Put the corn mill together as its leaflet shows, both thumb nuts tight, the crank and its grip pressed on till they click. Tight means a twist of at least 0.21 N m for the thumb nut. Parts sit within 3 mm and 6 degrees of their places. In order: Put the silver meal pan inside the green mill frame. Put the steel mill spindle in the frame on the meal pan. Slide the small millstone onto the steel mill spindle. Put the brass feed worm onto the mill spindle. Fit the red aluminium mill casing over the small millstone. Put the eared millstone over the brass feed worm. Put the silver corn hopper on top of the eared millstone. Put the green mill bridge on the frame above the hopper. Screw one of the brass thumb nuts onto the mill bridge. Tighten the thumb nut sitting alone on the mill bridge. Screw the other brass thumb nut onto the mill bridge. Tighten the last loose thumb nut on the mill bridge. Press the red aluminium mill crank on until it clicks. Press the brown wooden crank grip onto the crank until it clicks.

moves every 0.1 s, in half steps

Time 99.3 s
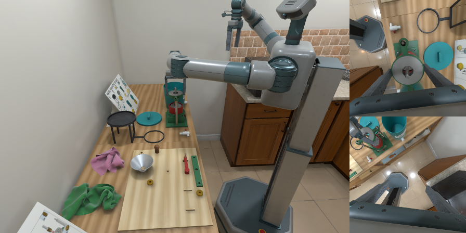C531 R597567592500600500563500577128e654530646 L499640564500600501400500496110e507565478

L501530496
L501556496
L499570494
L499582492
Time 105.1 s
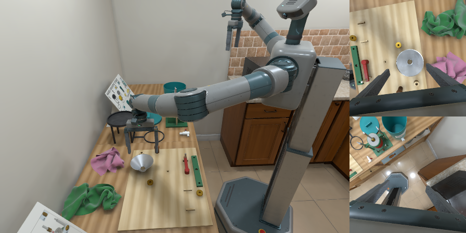C531 R597567591500600500563500577128e654530646 L455665437501599483400500496128e512571390

L485524479
hold
L500502498
hold
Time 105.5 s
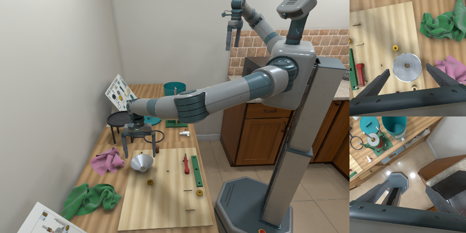C531 R597567591500600500563500577128e654530646 L453668434500598483400500496128e512573391

hold
hold
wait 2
L503498505
hold
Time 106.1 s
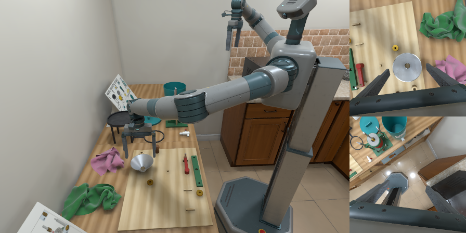C531 R597567591500600500563500577128e654530646 L453668434500598483400500496128e512573391

hold
hold
hold
L506512501
L508526501
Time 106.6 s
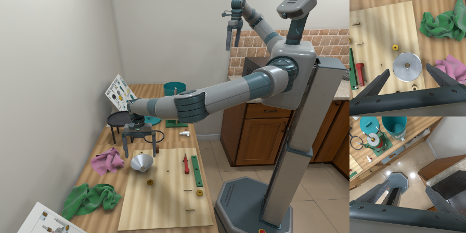C531 R597567591500600500563500577128e654530646 L453668435500598483400500496128e512573391

L508540499
L507546497
L503542494
L503534494500500500500
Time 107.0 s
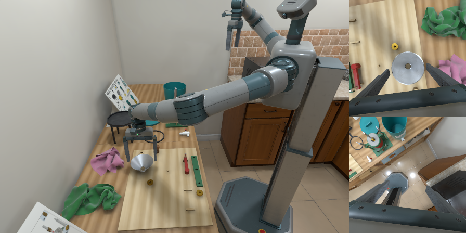C531 R597567591500600500563500577128e654530646 L454676434500598482400500496128e512577392

L501520496
hold
L502502498
hold
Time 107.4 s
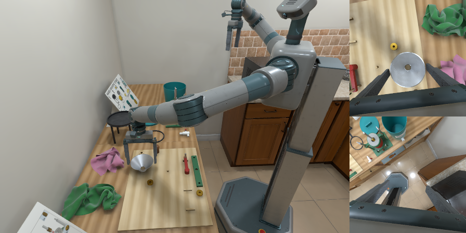C531 R597567591500600500563500577128e654530646 L454679434501598482400500496128e512578393

L504498499500500500460
L504498501500500500460
L502498500500500500460
L502498500500500500490
L502498500500500500490
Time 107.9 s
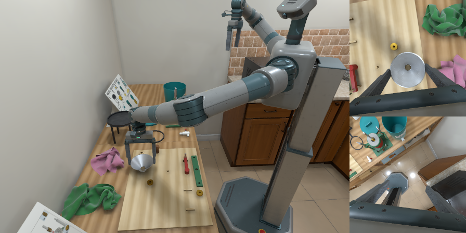C531 R597567591500600500563500577128e654530646 L454679434501598482400500496116e512578393

L502498500500500500490
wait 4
L504480501e497486504
L505460505
L510442522
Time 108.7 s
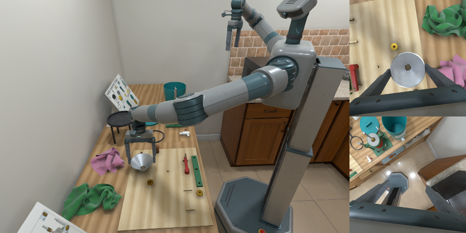C531 R597567591500600500563500577128e654529646 L454677434500598482400500496116e512576392

L519434546
L527430578
L536430601
L541432616
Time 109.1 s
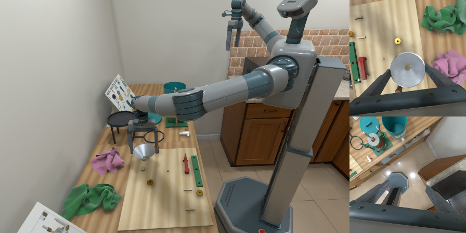C531 R597567591500600500563500577128e654529646 L457666444500598483400500496116e510572395

L546434623
L548434626e470474572
L548436626e471472578
L546436625
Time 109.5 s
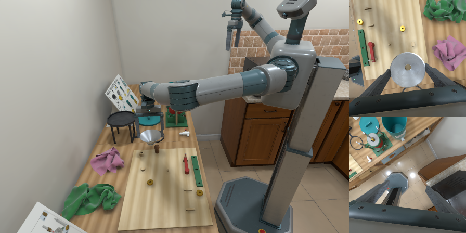C531 R597567591500600500563500577128e654530646 L465656465500598482400500496116e506568405

L546436625
L546436625
L546434625
L546432623
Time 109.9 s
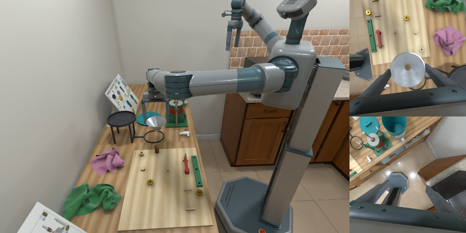C531 R597567591500600500563500577128e654530646 L472646485501598482400500496116e502564419

L544432623
L544432623e490466610
L544434623
L546436621
